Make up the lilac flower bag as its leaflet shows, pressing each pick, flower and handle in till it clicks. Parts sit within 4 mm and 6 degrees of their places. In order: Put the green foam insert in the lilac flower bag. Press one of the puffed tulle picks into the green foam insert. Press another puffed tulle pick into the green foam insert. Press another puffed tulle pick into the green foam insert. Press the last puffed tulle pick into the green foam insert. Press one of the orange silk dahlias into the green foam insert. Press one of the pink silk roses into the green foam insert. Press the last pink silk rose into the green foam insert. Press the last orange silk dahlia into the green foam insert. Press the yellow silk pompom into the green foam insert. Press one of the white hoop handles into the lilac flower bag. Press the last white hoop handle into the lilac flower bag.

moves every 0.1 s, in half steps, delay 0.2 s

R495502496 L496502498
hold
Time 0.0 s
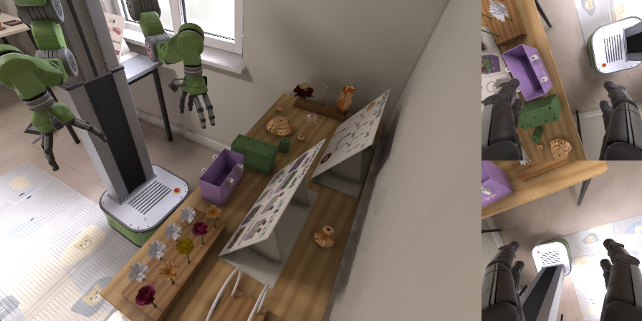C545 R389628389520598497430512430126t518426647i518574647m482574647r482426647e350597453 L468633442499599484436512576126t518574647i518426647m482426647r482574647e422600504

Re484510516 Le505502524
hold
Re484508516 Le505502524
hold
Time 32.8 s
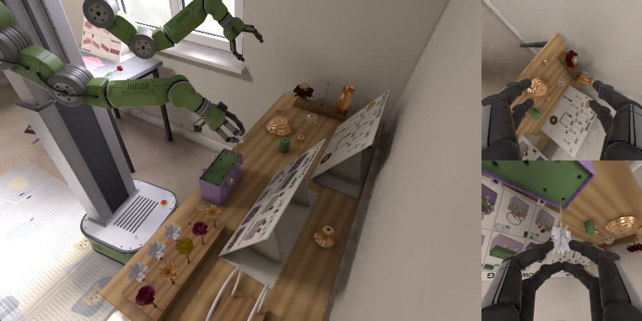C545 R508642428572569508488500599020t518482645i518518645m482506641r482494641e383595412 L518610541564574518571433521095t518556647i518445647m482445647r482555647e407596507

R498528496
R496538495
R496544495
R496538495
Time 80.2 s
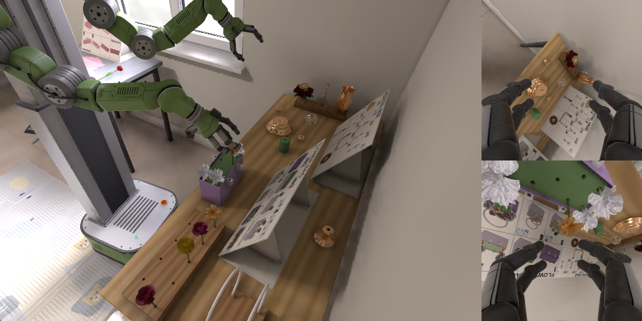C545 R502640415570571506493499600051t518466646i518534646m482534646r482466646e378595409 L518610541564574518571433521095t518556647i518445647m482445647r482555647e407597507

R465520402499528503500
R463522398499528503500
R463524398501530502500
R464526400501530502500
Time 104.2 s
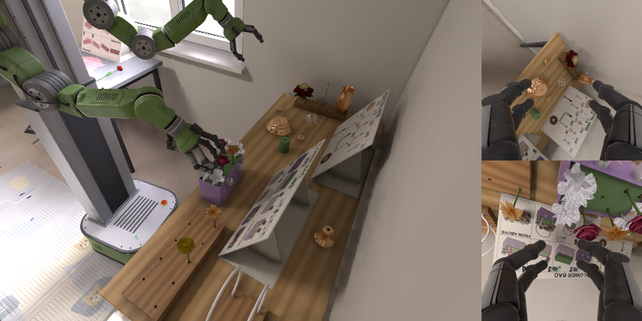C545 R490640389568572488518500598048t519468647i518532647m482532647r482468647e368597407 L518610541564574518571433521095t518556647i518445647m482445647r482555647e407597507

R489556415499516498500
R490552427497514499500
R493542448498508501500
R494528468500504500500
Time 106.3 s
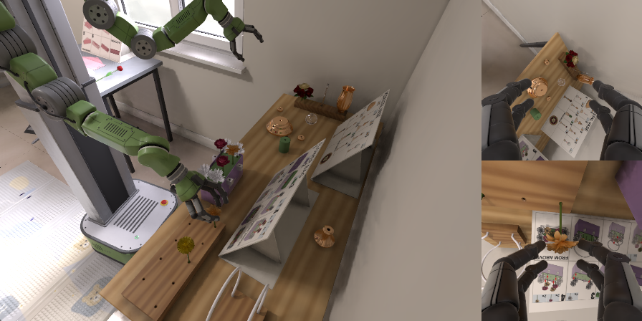C545 R491664362566571475535500594048t519468647i518532647m482532647r482468647e379599399 L518610541564574518571433521095t518556647i518445647m482445647r482556647e407597507

Rt500500499i500500499m500488500r500512500
Rt500502499i500497499
Rt500509497i500487496m500494497r500505497
Rt500516496i500479494m500488494r500512494
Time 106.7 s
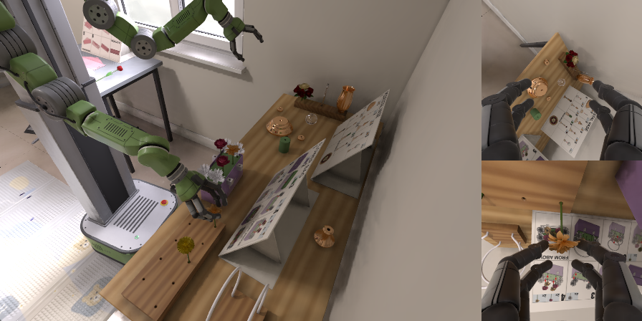C545 R491663362566571475535500594041t519473648i518530648m482522647r482478647e379599399 L518610541564574518571433521095t518556647i518445647m482445647r482555647e407597507

Rt500520494i500473491m500484492r500516492
R498500496t500518494r500513495
R498486496t500518494i500473491m500492497
R496466497m500496499
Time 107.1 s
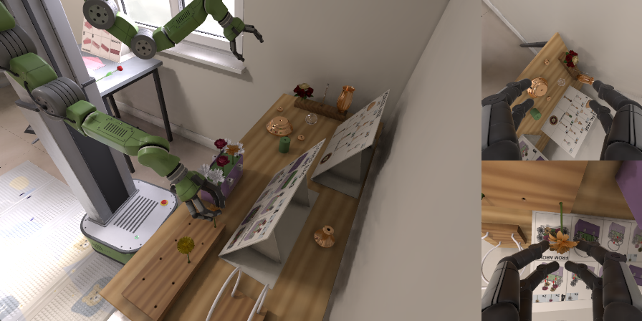C545 R491664362566571475535500594037t519475647i518528647m482509641r482491641e379599399 L518610541564574518571433521095t518556647i518445647m482445647r482555647e407597507

R496438500
R496418506
R494410520
R489414534501502502500
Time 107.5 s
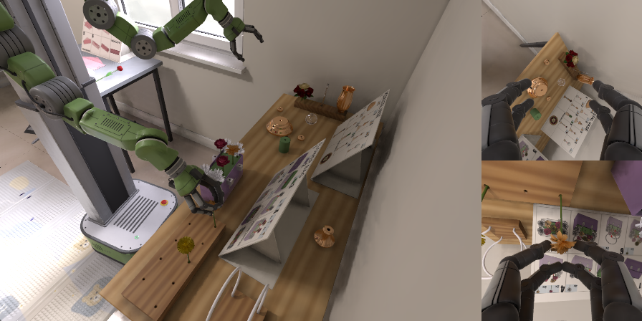C545 R491655363566571475535500594030t519478646i518524646m482506641r482494641e376598400 L518610541564574518571433521095t518556647i518445647m482445647r482555647e407597507

R487420548t500515494i500480493m500495498
R485426558503504501500
R481432564503504501500
R482436566500504500500
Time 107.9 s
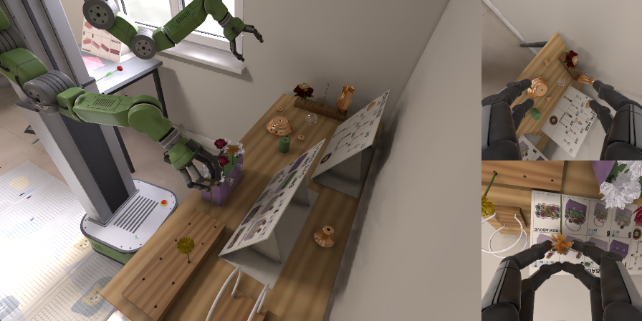C545 R490636371566571474536500593025t519479646i518521645m482506641r482494641e372596403 L518610541564574518571433521095t518556647i518445647m482445647r482555647e407597507

R482450570500504500500t500516495i500479492m500493497r500507497
R482466570501504502500
R484484556
R487496544503502501500
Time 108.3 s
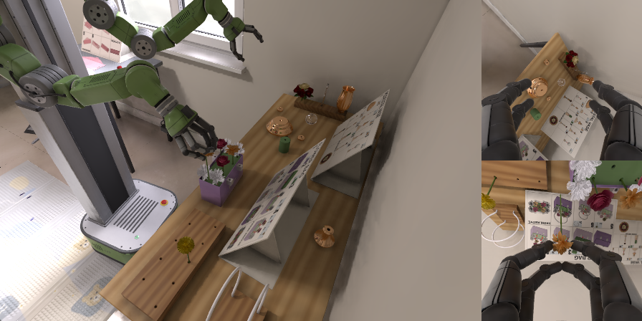C545 R486621386565571472539500592023t519481645i518520645m482506641r482494641e367593408 L518610541564574518571433521095t518556647i518445647m482445647r482555647e408597507

R488502536
R488510536500502500500
R488524541
R487538544501502502500
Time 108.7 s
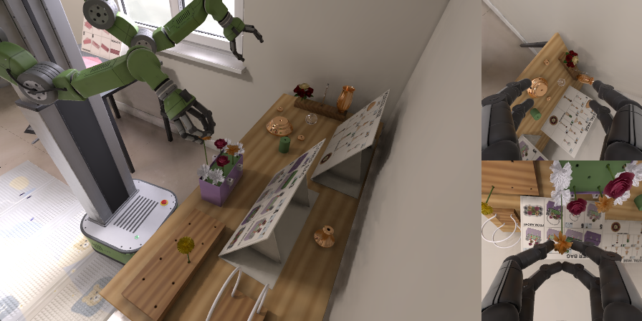C545 R483618399564571471541500591021t519483645i518520645m482506641r482494641e364593411 L518610541564574518571433521095t518556647i518445647m482445647r482555647e408597507

R491540528
R495538509
R496544497
R497548495
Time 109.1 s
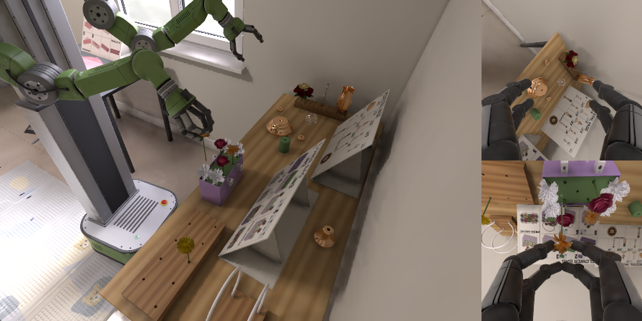C545 R482624406563571470543500590020t519483645i518519645m482506641r482494641e363594412 L518610541564574518571433521095t518556647i518445647m482445647r482555647e408597507

R497542495
R496532497
R496520497
hold
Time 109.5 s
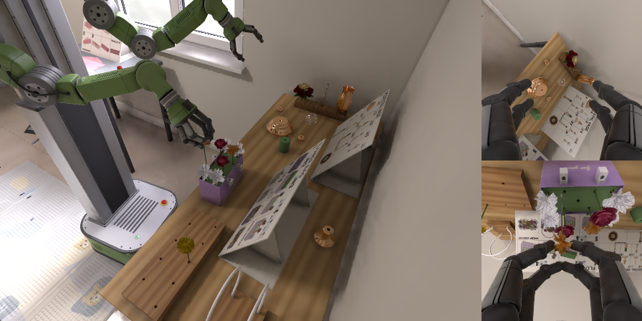C545 R482633407563571470543500590020t519483645i518519645m482506641r482494641e362596412 L518610541564574518571433521095t518556647i518445647m482445647r482555647e408597507

hold
R509508496500500500500
R518512496
R516516497
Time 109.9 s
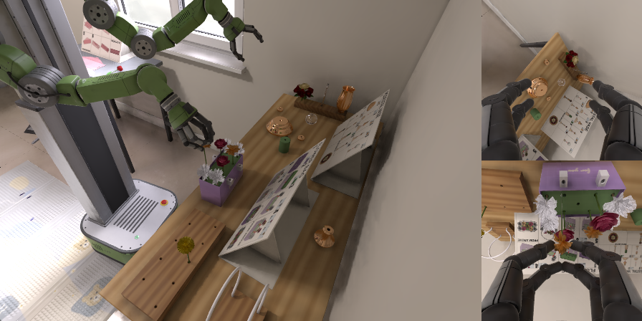C545 R481635407563571470543500590020t519483645i518519645m482506641r482494641e362596412 L518610541564574518571433521095t518556647i518445647m482445647r482555647e407597507

R507520497498500501500
R501524497
R496530497
R496540495
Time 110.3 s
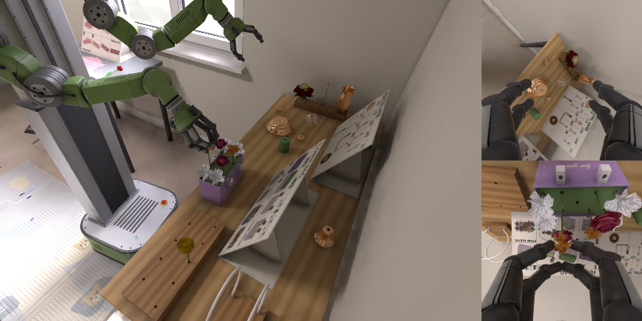C545 R485638407563571469543501590020t519483645i518519645m482506641r482494641e365597412 L518610541564574518571433521095t518556647i518445647m482445647r482555647e408597507

R497542495
R497538495
R497530495502498499500
R497524495
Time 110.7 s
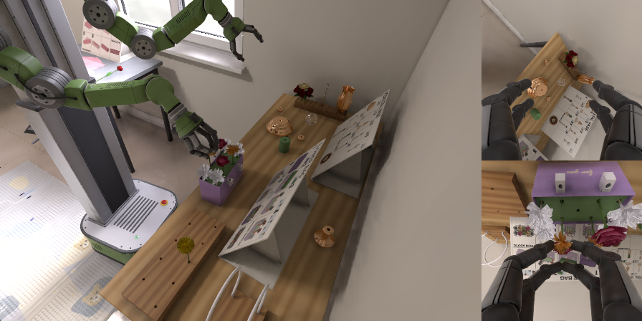C545 R485645407563571469543501590020t519483645i518519645m482506641r482494641e365598412 L518610541564574518571433521095t518556647i518445647m482445647r482555647e407597507

R497520495
R496512497500500500500
hold
R496508495
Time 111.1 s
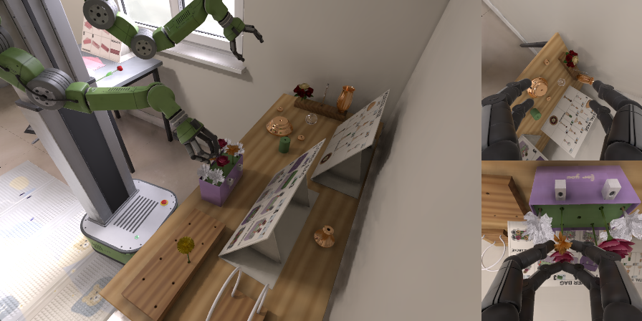C545 R485650407564571470543500591020t519483645i518519645m482506641r482494641e366599412 L518610541564574518571433521095t518556647i518445647m482445647r482555647e407597507

hold
Rt500510496i500485495m500495498r500505498
R496506495t500503499i500495499m500498500r500502500
R496504495t500499500i500501500m500501500r500499500
Rt500499500i500501500m500501500r500499500
Rt500499500i500501500m500502500r500498500
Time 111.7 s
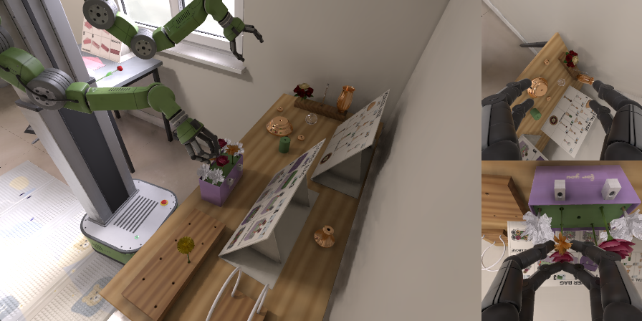C545 R485650407564570469543501590021t519483645i518520645m482506641r482494641e366599412 L518610541564574518571433521095t518556647i518445647m482445647r482555647e408597507

Rt500498500i500501500m500502500r500498500
Rt500494500i500505500m500509501r500491501
Rt500489500i500510500m500516503r500484503
Ri500511500m500517504r500483504
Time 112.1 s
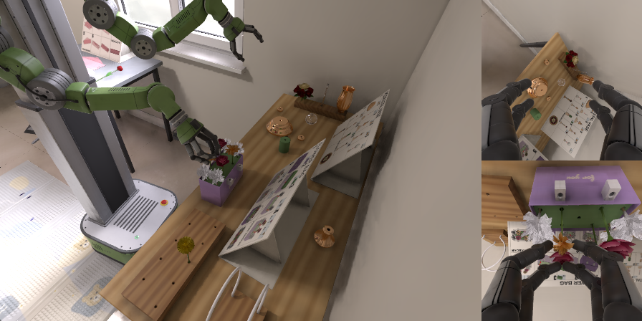C545 R485650407564571469543501590030t519478646i518524646m482510642r482490642e365599412 L518610541564574518571433521095t518556647i518445647m482445647r482555647e407597507

Rt500496501i500505501m500513504r500487504
R497498495i500500501m500508502
R497482495r500496501
R497466493t500497500i500501500m500505500r500495500
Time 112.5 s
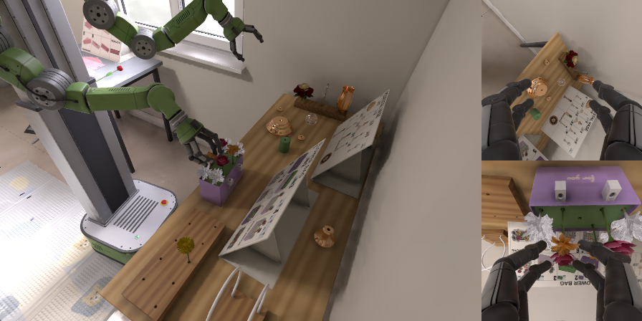C545 R485650407564571469543501590046t519470647i518532647m482527646r482473646e365599412 L518610541564574518571433521095t518556647i518445647m482445647r482555647e407597507

R493462477501502502500i500502500r500495500
R490468454502504504500i500501500m500504500
R485486425502504504500
R481508403503506505500
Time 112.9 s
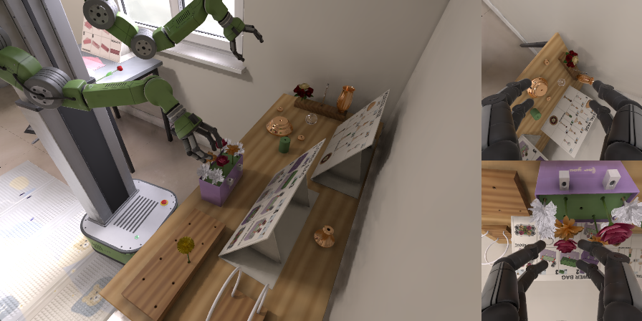C545 R485642404563571469543501590049t519468647i518533647m482532646r482468646e365598412 L518610541564574518571433521095t518556647i518445647m482445647r482555647e407597507

R480516395504506505500
R479516393504506505500
R479518393503508505500
R480516395503508505500
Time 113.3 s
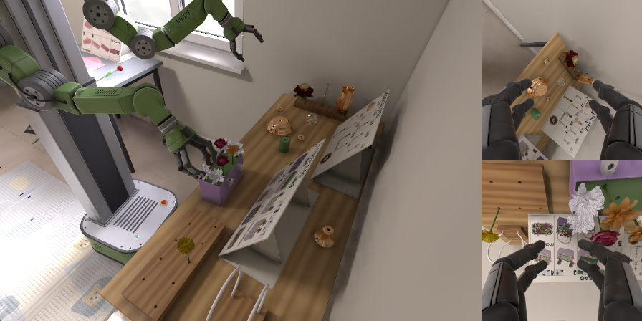C545 R481643384560573468547500588050t519467647i518533647m482533646r482467646e364597409 L518610541564574518571433521095t518556647i518445647m482445647r482555647e407597507

R478518396503506505500
R479516393503506505500
R479518393503508507500
R480518397503508507500
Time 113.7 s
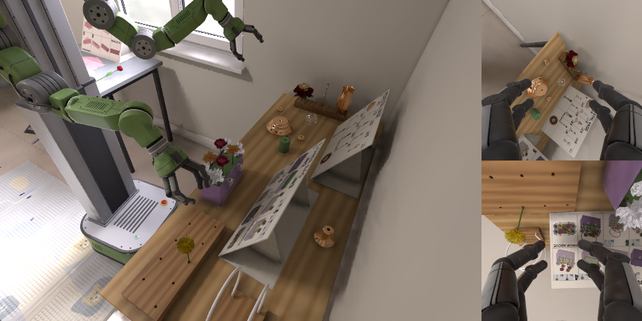C545 R476646361556576467552499586050t519467647i518533647m482533646r482467646e366597405 L518610541564574518571433521095t518556647i518445647m482445647r482555647e408597507

R480516406503506505500
R482514418502504504500
R487510440502504504500
R491508462
